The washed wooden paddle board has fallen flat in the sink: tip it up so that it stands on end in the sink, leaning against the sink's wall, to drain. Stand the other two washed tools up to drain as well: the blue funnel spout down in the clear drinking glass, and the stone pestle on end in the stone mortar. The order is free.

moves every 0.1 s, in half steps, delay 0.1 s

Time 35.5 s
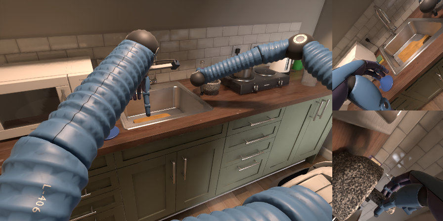C529 R575599547584509553447499585024t514520645i524560643m507560643r491536557e652541466 L478576396500600500538500407116t515527639i523389642m506389642r489388637e462556258

R503494497
hold
R503496500m498484493
hold
hold
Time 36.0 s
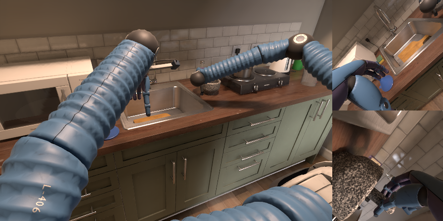C529 R575598547584509553447499585025t515520645i524560643m507560643r491536557e652541466 L478576396500600500538500407116t515527639i523389642m506389642r489388637e462556258

hold
Rt503524499i498485494m500486494
Rt501511500i499493497m500493497
Rt500499500i499500500m499500500
Ri500501500m500501500
Ri500501500
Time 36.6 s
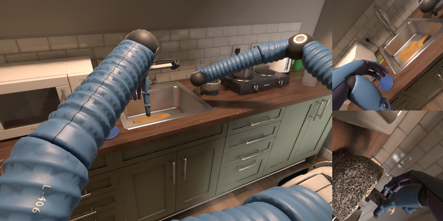C529 R575598547584509553447499585028t514518645i523561643m505561643r491536557e652541466 L478576396500600500538500407116t515527639i523389642m506389642r489388637e462556258

Rt500501500m500501499
Rt500499500i500501499m500501499
Rt500494500i500506499m500506499r500499502
Rt500489499i499512499m500512499r500498506
